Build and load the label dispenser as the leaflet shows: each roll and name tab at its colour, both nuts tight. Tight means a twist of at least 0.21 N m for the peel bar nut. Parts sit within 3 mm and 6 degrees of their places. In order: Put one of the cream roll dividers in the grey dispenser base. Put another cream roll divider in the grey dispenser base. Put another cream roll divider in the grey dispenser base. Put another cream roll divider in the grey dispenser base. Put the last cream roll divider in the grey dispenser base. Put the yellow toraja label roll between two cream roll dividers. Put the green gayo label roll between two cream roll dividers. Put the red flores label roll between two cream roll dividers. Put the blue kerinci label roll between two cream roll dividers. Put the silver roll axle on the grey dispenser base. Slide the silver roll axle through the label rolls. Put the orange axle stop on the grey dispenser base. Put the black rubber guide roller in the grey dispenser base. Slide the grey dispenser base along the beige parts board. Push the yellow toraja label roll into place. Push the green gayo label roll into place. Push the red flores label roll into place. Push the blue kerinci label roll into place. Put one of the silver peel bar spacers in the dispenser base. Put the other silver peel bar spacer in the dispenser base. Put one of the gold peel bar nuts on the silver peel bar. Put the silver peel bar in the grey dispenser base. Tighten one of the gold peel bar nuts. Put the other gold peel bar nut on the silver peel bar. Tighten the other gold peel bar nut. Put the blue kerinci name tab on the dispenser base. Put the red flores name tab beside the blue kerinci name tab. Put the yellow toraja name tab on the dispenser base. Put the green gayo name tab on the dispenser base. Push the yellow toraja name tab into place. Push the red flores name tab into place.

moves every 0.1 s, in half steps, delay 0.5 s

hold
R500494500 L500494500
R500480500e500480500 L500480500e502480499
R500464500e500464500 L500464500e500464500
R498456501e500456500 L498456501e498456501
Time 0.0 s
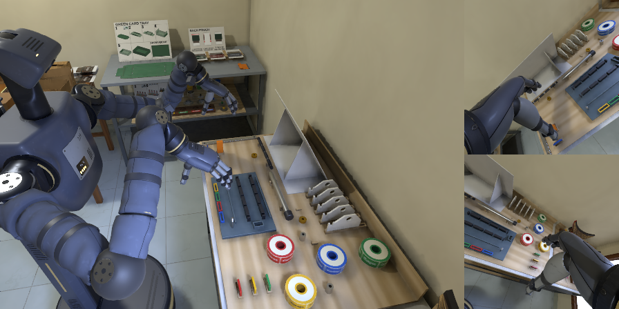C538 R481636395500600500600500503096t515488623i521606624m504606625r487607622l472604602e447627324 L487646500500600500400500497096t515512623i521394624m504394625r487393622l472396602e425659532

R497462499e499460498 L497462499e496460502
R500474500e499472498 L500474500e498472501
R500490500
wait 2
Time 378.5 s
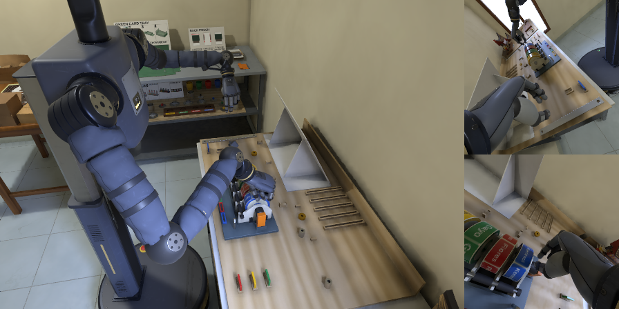C538 R524687426499600500599501511000t515536624i516558625m506544574r490540566l479539559e461645352 L495673557500600500481500598021t515471625i524435626m506435626r490460566l479461560e417620573

R571532473500470500500
R572534475500470500500
R568536476502474499500
R559536480502478499500
R540534486501484497500
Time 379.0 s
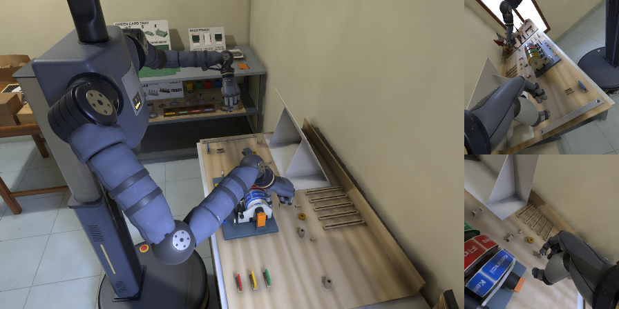C538 R540687420500600500595500530022t515521624i515573625m506544574r490540566l479539559e467637348 L495673557500600500481500598021t515471625i524435626m506435626r490460566l479461560e417620573

R519532494499490498500
R507528497500494500500
R504518500500496500500
R502510499
hold
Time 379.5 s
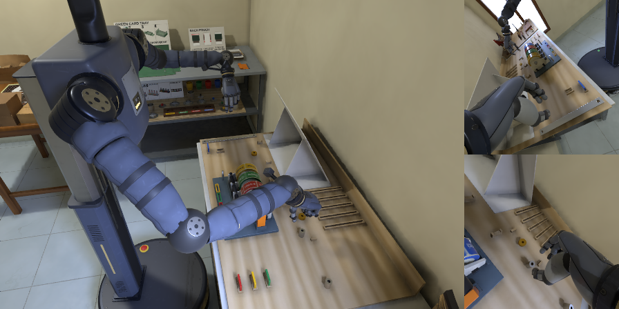C538 R558696413500600500585500552022t515520624i515573625m506544574r490540566l479539559e476632352 L495673557500600500481500598021t515471625i524435626m506435626r490460566l479461560e416620573

hold
hold
hold
R499504498
R497510497
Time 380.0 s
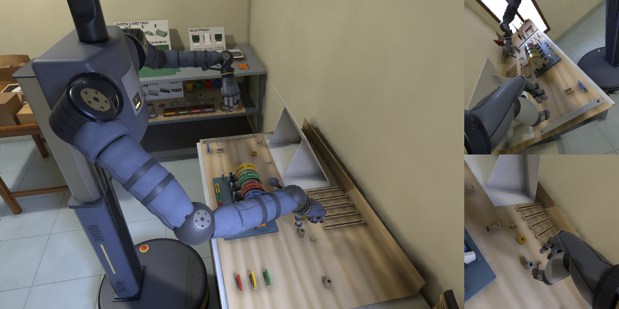C538 R561702412500600500582500557022t515520624i515573625m506544574r490540566l479539559e478632356 L495673557500600500481500598021t515471625i524435626m506435626r490460566l479461560e417620573

R495518498
R496522500
R496524502
R496524502
R498522501
R499520498
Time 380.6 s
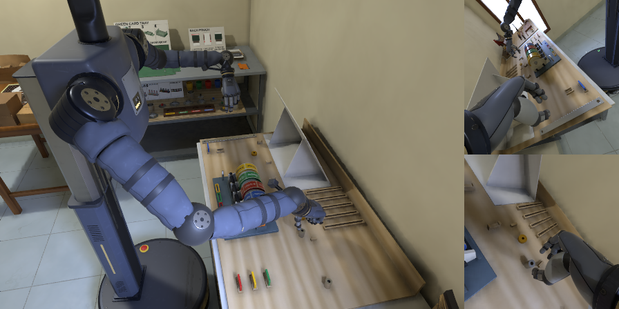C538 R560704412500600500582500557022t515520624i515573625m506544574r490540566l479539559e477633356 L495673557500600500481500598021t515471625i524435626m506435626r490460566l479461560e417620573

R500518500
R500516500
R500512500
R499508498
R499504498
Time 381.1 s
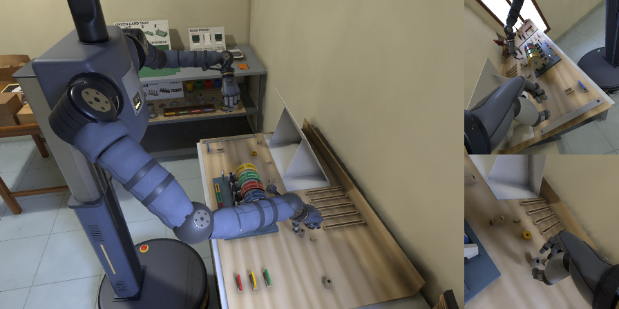C538 R560710412500600500582500557022t515520624i515573625m506544574r490540566l479539559e477635358 L495673557500600500481500598021t515471625i524435626m506435626r490460566l479461560e417620573

hold
hold
hold
Rt500505500i500495500
hold
